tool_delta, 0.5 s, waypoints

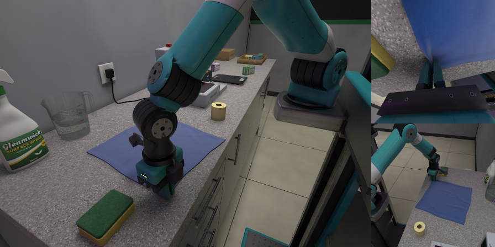R -52 349 326, 3 100 4, 58 -5 81, 7. Camera 1275, 0 47 88, 100 1 0

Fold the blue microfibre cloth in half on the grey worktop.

R498531439501500500501
